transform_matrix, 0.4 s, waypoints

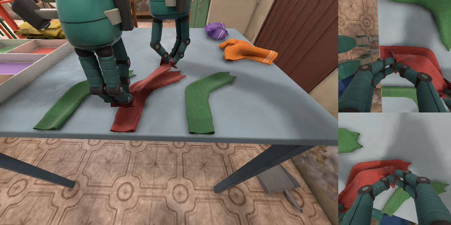R 516 -3 67, 0 0 -100, 50 -86 0, 0, tips 0 -7 144, 12 7 146, -12 7 146. L 365 87 70, 0 0 -100, 100 -4 0, 0, tips 0 7 144, 12 -8 145, -12 -8 145. Base. Head 0 49. Camera 186 0 216, 66 0 -75, 0 -100 0
right matrix: 0.864 0.504 -0.002 0.516 0.504 -0.864 -0.001 -0.003 -0.003 0.000 -1.000 0.067; gripper: 0.000; thumb: 0.000 -0.007 0.144; index: 0.012 0.007 0.146; middle: -0.012 0.007 0.146
left matrix: 0.037 0.999 0.002 0.365 0.999 -0.037 0.005 0.087 0.005 0.002 -1.000 0.070; gripper: 0.000; thumb: 0.000 0.007 0.144; index: 0.012 -0.008 0.145; middle: -0.012 -0.008 0.145
base: 0.000 0.000 0.000
head: -0.002 0.852

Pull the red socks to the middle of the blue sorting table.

right matrix: 0.868 0.496 0.001 0.517 0.496 -0.868 0.000 0.004 0.001 0.000 -1.000 0.059; gripper: 0.001; thumb: 0.000 -0.002 0.142; index: 0.012 0.004 0.144; middle: -0.012 0.004 0.145
left matrix: 0.029 1.000 -0.002 0.365 1.000 -0.029 -0.001 0.095 -0.001 -0.002 -1.000 0.062; thumb: 0.000 0.004 0.143; index: 0.012 -0.005 0.144; middle: -0.012 -0.006 0.144
